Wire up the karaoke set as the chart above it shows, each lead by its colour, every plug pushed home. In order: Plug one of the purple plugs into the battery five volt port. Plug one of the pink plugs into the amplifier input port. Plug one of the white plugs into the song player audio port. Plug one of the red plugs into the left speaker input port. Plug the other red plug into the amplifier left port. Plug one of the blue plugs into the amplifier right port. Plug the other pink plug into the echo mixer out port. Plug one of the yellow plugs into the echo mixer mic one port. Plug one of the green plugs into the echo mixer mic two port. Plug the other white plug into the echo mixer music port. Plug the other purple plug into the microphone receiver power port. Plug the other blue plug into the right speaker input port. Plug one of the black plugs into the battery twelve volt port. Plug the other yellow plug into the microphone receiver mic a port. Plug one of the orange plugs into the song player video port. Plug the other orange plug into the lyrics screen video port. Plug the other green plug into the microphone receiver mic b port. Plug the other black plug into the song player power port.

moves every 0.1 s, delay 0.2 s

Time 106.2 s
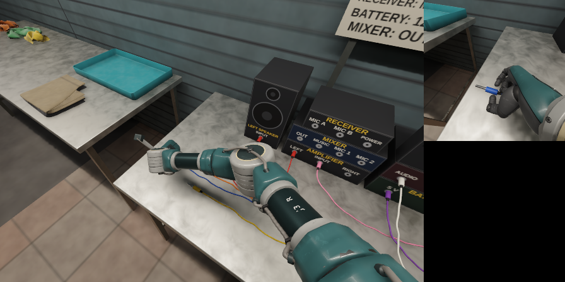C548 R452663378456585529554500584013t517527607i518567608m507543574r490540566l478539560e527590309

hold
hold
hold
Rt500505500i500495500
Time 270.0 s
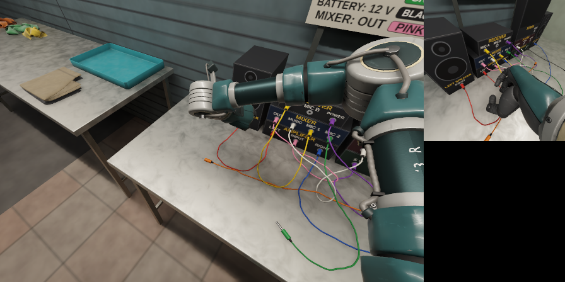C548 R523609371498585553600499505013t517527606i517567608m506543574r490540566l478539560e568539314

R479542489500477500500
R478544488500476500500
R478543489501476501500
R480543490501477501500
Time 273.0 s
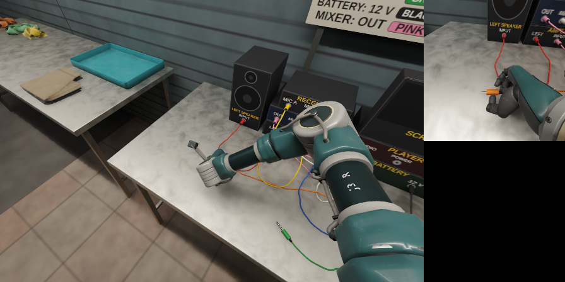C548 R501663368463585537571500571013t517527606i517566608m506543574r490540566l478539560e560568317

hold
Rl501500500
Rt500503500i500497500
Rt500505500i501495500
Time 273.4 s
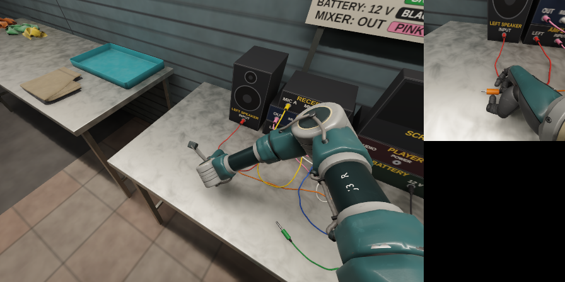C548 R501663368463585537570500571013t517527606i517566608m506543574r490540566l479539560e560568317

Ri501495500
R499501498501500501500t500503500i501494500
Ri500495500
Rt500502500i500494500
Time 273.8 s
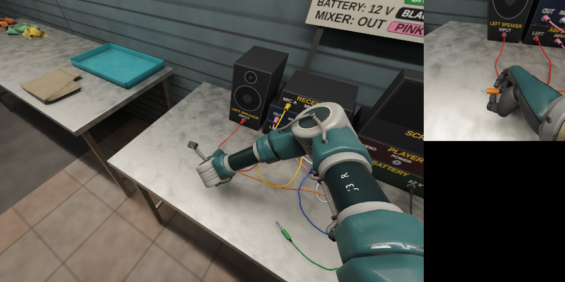C548 R501663368463585537570499571006t517531607i518562608m506543574r490540566l479539560e560568317

Rt500501499i500496498
Rt501508496i502490495m500500498r500500498l500500498
Rt502515492i503485491m500500497r500500497l500500497
Rt502516491i503485491m500500497r500500497
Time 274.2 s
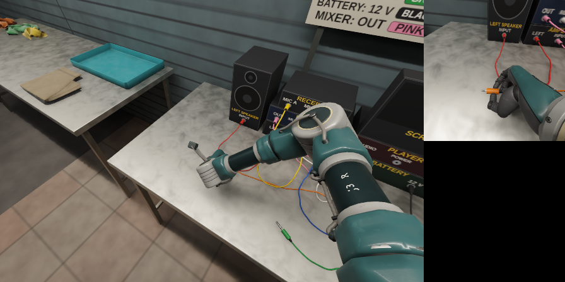C548 R501663368463585538570499571004t517532607i518558608m506543574r490540566l479539559e560568317

Rt502517491m500500497r500500497l500500497
R499500499i502485491m500500497r500500497
Rm500500497r500500497l501501498
Rm500500497r500500497l501501498
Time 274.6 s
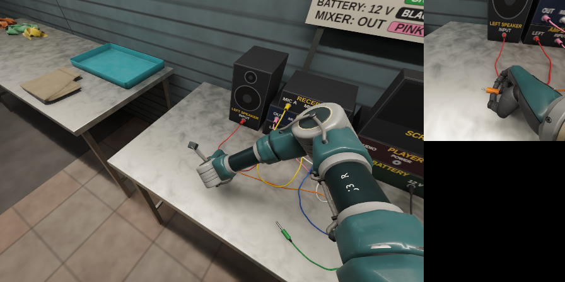C548 R501663368463585538570499571002t518533607i519556608m507543570r490540562l479539556e560568317

hold
Rt501517490m500500497r500501497l500500498
R499499499
R498495499500500500500
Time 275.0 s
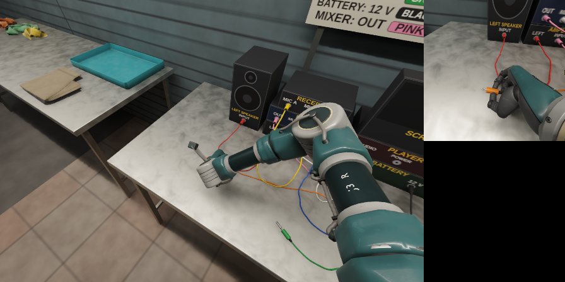C548 R501663368462585538570500571002t518533607i520556608m507543566r490540559l479540553e560568317

R496488499m500501498r499501499l500501499
R490481499500498500500
R482477499500495500500
R473475500500493500500i502484490m500501499r500501499l500501499
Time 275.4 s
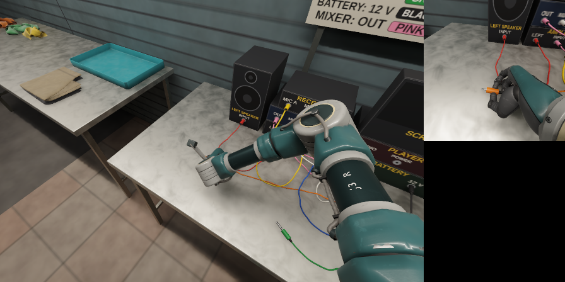C548 R499658368462585537570500572002t518534607i520556608m507544563r490541557l479541552e560566317

R466475500500491500500e485483504
R463475501500491500500e486490503
R463476500500491500500e491499501
R462477499500492500500e486497502
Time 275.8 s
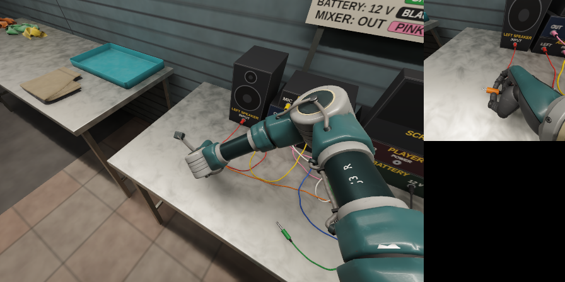C548 R486647368458585532560500580002t517534607i519556608m507545562r490542556l478542551e555559318

R460479498501493500500e479493502
R459480499501493500500e474494502
R461480501500493500500e476492501
R461483499500493500500e476493500
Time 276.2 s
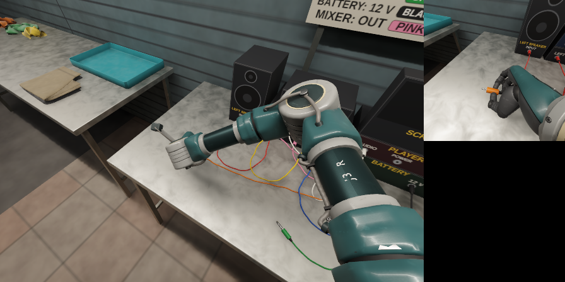C548 R469638368455585528551499586002t517534607i519556608m507545562r490542556l478542551e547557319

R461481499500494501500
R459482498500494500500
R458482498501494500500e475502498
R457482498501493500500
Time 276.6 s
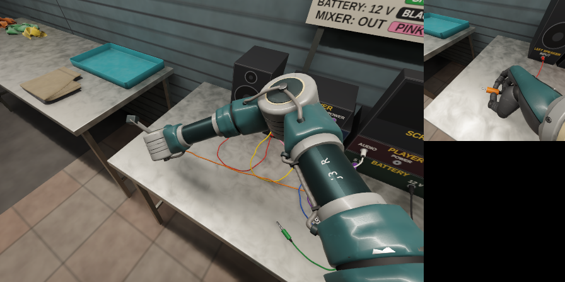C548 R452631368452585523542500591002t517534607i519556608m507545562r490542556l478542551e536554319

R459482498500493500500
R460481499500494500500
R461483499500494500500
R464484499500494501500
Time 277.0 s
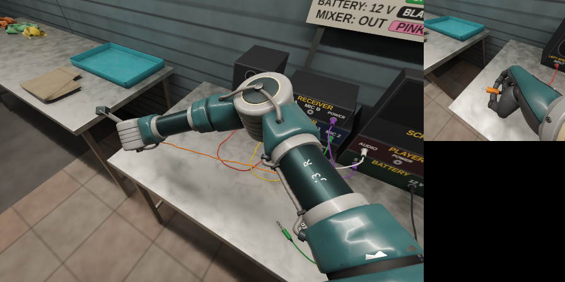C548 R434622367450585518533500594002t518534607i519556608m507545562r490542556l478542551e525553317

R470486499500495501500
R478490499501496500500
R485493499
R493496499500499500500
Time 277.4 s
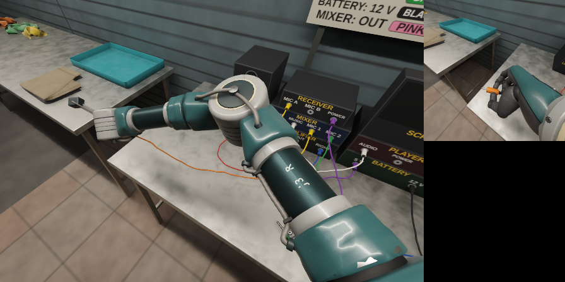C548 R421617367449585514526500597002t518534607i519556608m507545562r490542556l478542551e515553314

hold
hold
Re510545501
Re511550501
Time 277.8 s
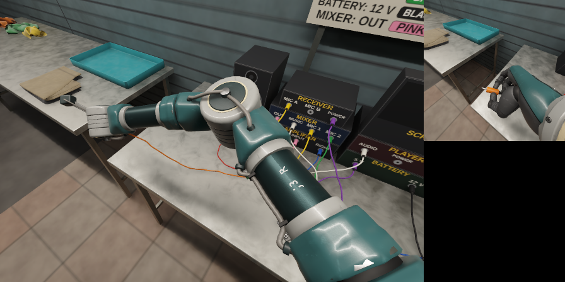C548 R419616367449585513525500597002t518534607i519556608m507545562r490542556l478542551e514553313

hold
hold
hold
hold
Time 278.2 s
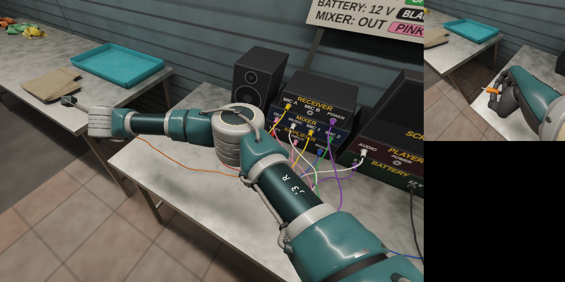C548 R419617367449585513525500597002t518534607i519556608m507545562r490542556l478542551e516566313

Rt500512494i502488493r500501500
Rt499508496i501491496
hold
Ri500492495
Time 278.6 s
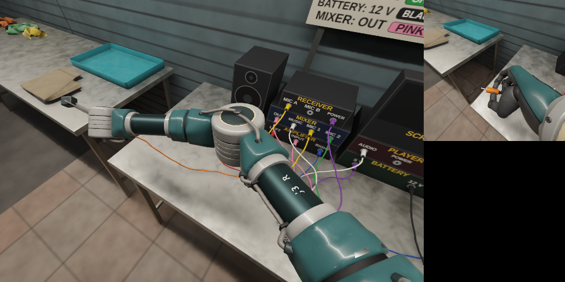C548 R419617367449585513525500597003t517533607i520556608m507545562r490543556l478542551e517566313

Ri502491495
hold
hold
hold
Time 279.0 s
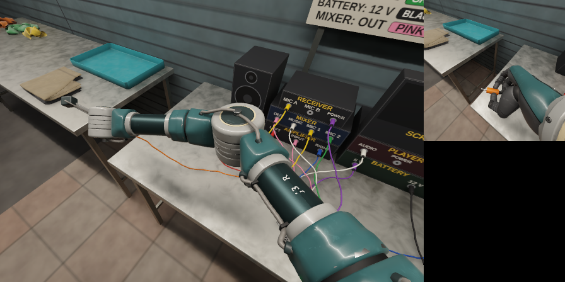C548 R419617367449585513525500597003t516533607i519556608m507545562r490543556l478542551e517566313

hold
R502499499
R510499496499502500500
R520500493497504500500
R532500490495506499500
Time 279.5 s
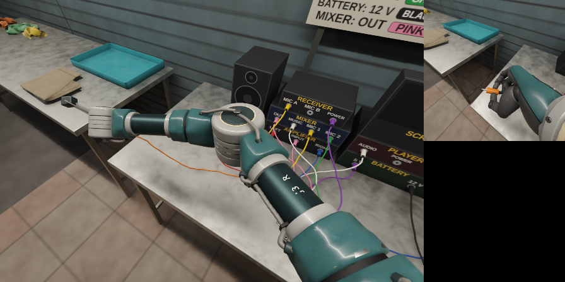C548 R420617367449585513525500597003t516533607i519556608m507545562r490543556l478542551e518566314

R542501488494508499500t501509495
R552502485493509499500t501510494i502490494
R560503484491511498500t501511493i502488493
R563503485490512498500t501513492i501487492
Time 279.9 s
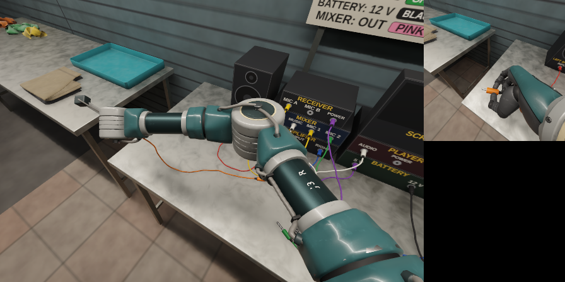C548 R435617363451586513535506593003t516533607i519556608m507545562r490543556l478542551e533565318

R563504484490512498500t502515491i501486491
R562503483490512498500t502516490i502485490
R560501483490512498500t502517490i501484490
R561500483490512498500i503484490
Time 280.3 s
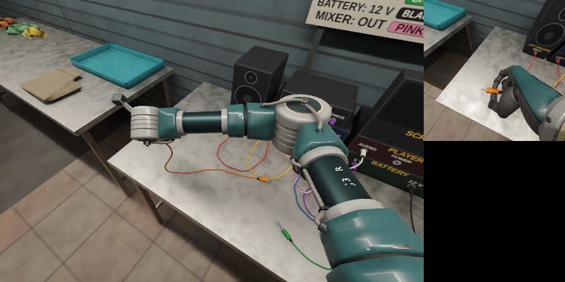C548 R461619356454588509551518584002t516533607i520556608m507545562r490543556l478542551e554564318

R562500483491512498500
R562500483492512498500
R560501482493512499500
R561501481494512499500
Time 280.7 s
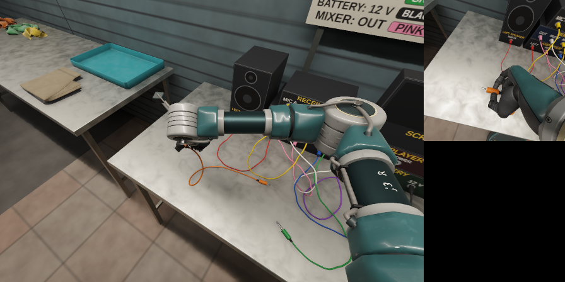C548 R488619349457590506566527571002t517534607i519556608m507545562r490543556l478542551e575563313

R563501481496513499500
R564502481498513499500
R564503481499513499500
R563504480499513499500
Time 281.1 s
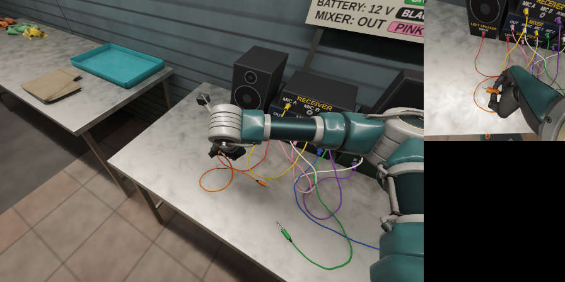C548 R515619341459591508578531555002t517534607i519556608m507545562r490543556l478542551e597562300

R562503479499513500500
R562502480500513500500t501514492i503485491
R562501481500513499500t501510495i502489494
R560502481499513499500t501508496i502491495
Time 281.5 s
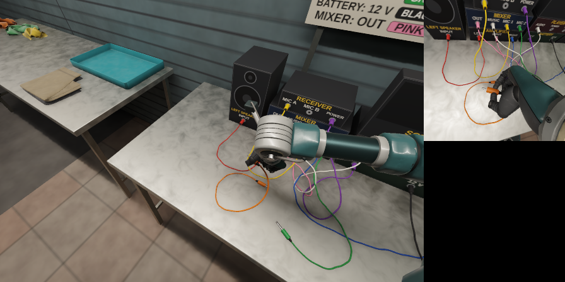C548 R543620334461591515587531539002t517534607i519556608m507545562r490543556l478542551e616561280

R559502480500513499500
R559500480501513498500
R560499480501513497500
R561499480502514496500
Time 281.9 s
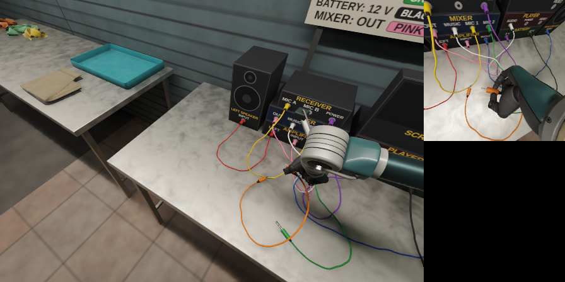C548 R570622326465591522593530521003t517533607i520556609m507545562r490543556l478542551e626558255

R562499479503514494500
R562499480504514493500e503492452
R561499480505514492500e499493456
R559499481505514491500e498493462
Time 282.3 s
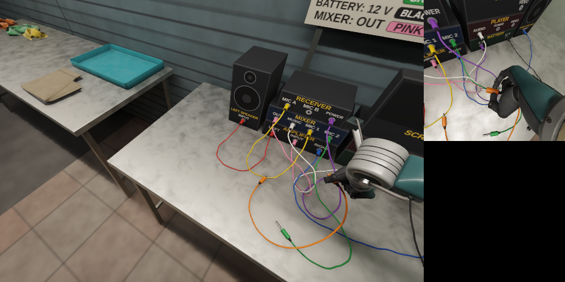C548 R597621318477592532597524503003t517533607i520556609m507545562r490543556l478542551e629554233

R558500481505514491500e496494469
R558501482505514492500t501509495
R559503481504514492500t501510495i501490494
R560504483504514492500t501510494
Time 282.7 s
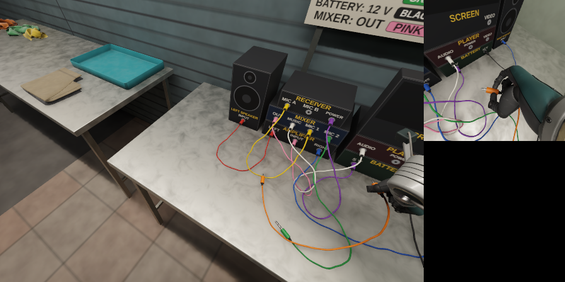C548 R624621310495591541598512483003t517533607i520556609m507545562r490543556l478542551e627551219

R560506486505514492500t501512493i501488492e498500494
R559512494504515492500t502514493i501487492
R554518505503515493500t502515492i502485491
R542523523502513496500t502517490i503484489
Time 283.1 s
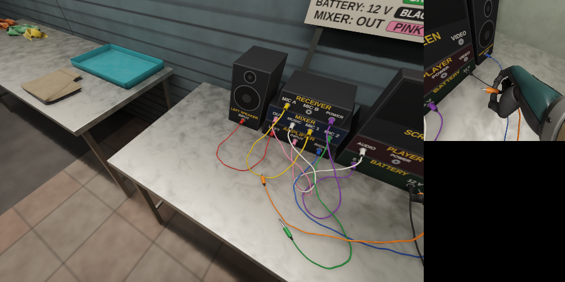C548 R651623304515588546593503464002t517533607i520556608m507545562r490543556l478542551e626549217

R529524536501510498500
R521519539500507499500
R517511534
R513505525
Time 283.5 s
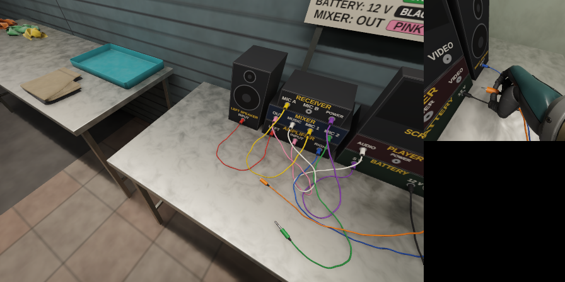C548 R669633314527585544586500448002t517534607i519556608m507545562r490543556l478542551e628555236

R509503516
R504501507t501514492i503485491
Rt500510495i502490494
Rt501508496i502491495
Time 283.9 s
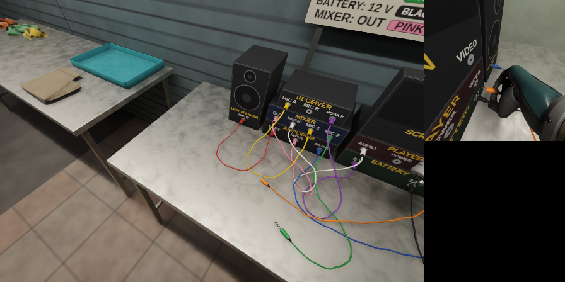C548 R675636324528585544585500447002t517534607i519556608m507545562r490543556l478542551e628557244

hold
Rt501508496
Rt500508496
hold
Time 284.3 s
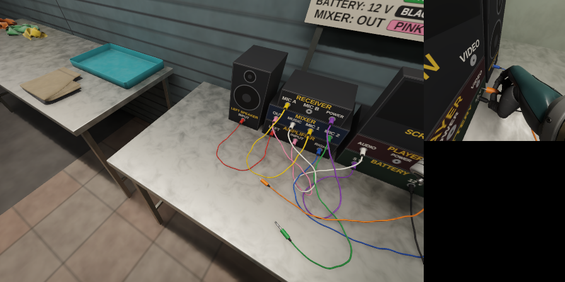C548 R675636324528585544585500447002t517533607i519556609m507545562r490543556l478542551e628557244

R500499499500501500500
R501500499500503500500
R503501500501505500500
R504501501501507501500
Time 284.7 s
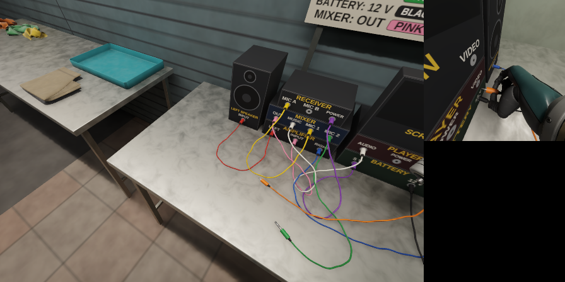C548 R676636324529585543584500446003t517533607i519556609m507545562r490543556l478542551e628557245

R504501501501507501500e499501514
R503501501500505500500
R502499501
R501499501500501500500
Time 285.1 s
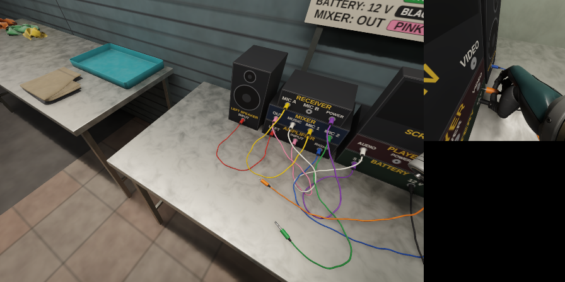C548 R678638325532585542579501438003t517533607i519556609m507545562r490543556l478542551e627558249

R501498502
R500498502
R500499501
R500499501t501510495i501490494
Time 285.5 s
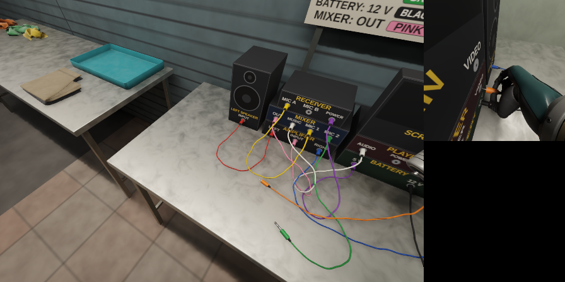C548 R679638326532585541578501437002t516533607i519556609m507545562r490543556l478542551e627559250

Rt502511494i501488493
R499499501t503513493i503487492
Rt503514492i501486490
Rt503513493i499488492
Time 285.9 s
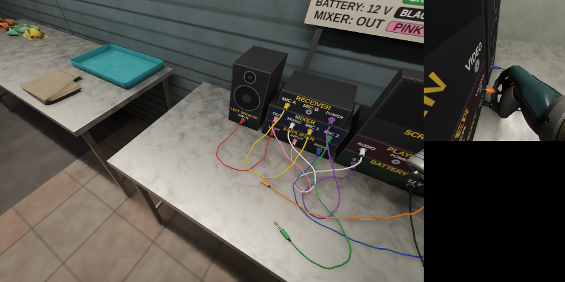C548 R679638326532585541578501437002t515534607i523556609m507545562r490543556l478542551e627559251

Rt503511495i503489493
Rt502509495i501490494
Rt502508496i500492495
hold
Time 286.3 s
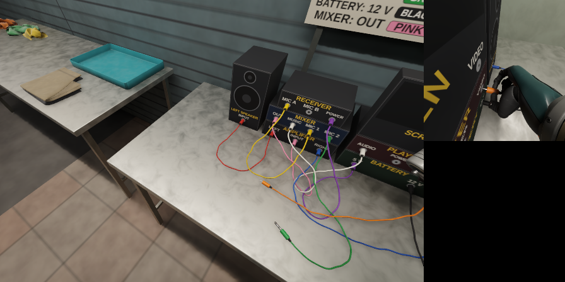C548 R679638326532585541578501437002t516534607i519556608m507545562r490543556l478542551e627559251

hold
Ri502491495
hold
R498499497
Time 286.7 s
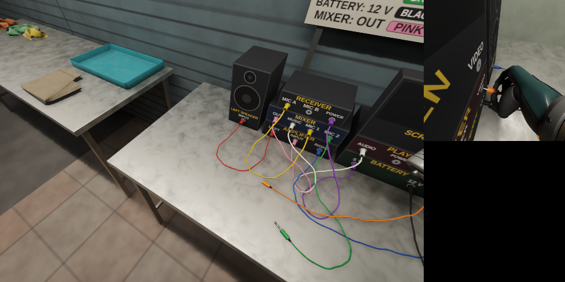C548 R679638326532585541578501437002t516534607i518556609m507545562r490543556l478542551e627559251

R496499493
R494499491
R496499494
hold
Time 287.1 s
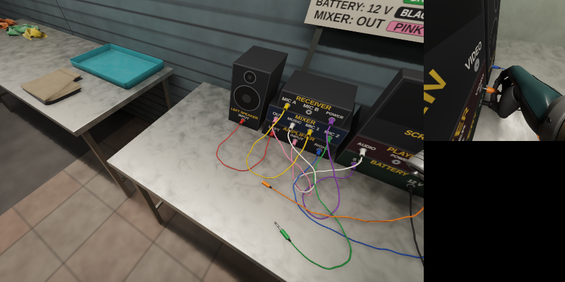C548 R678638324532585541578501437002t516534607i519556609m507545562r490543556l478542551e627558249

hold
hold
hold
R498498500499500501500
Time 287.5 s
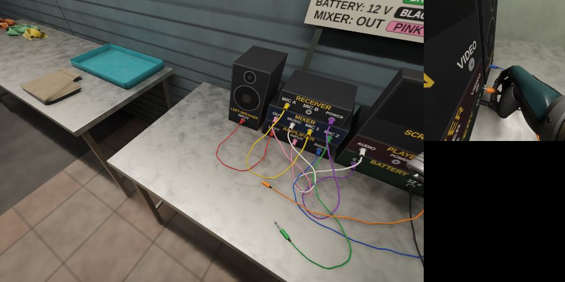C548 R678638324532585541578501437002t516534607i519556609m507545562r490543556l478542551e627558249

R499497501497500502500
R499496502496500502500
R499496502497500502500
R499497501498500501500
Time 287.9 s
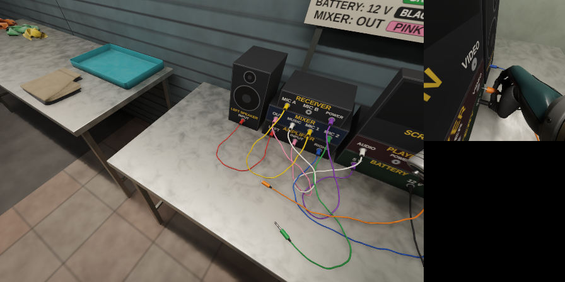C548 R677637325530588538578500437002t516534607i519556609m507545562r490543556l478542551e627559250

R500499501
R500500503
R501499503
R501499502
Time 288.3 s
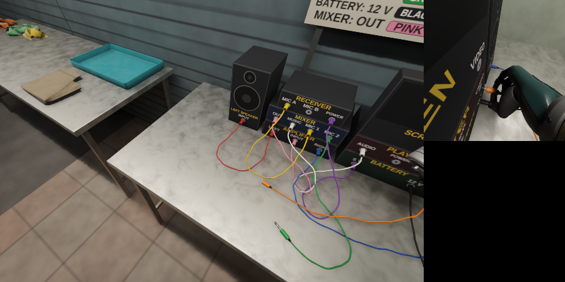C548 R678637326529589536578500437002t516534607i519556609m507545562r490543556l478542551e626559252

hold
hold
hold
R500498500501500499500i501490494
R500495500504500498500t502509496
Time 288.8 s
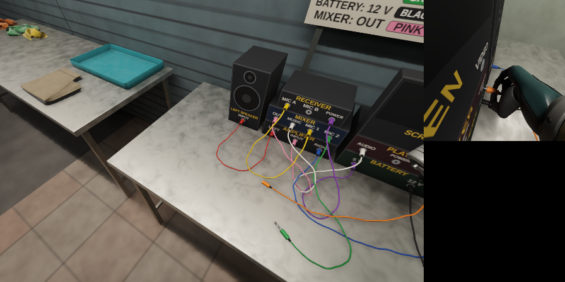C548 R678637327529589536578500437002t516534607i519556609m507545562r490543556l478542551e626559253

R500494499505500497500t503510495i503489493
R500496500t503512494i503487492
R500498502t502514493i501485490
R499498505t503516491i498484488
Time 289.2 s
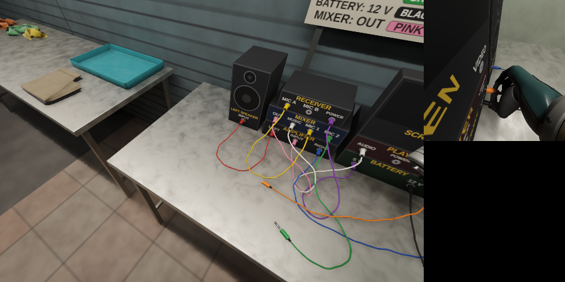C548 R679636327532586540577500437003t517533607i523556609m507545562r490543556l478542551e627559251

R501498505t505517490i503482487
R502499505t505519489i503481486
R501499505
R501499506
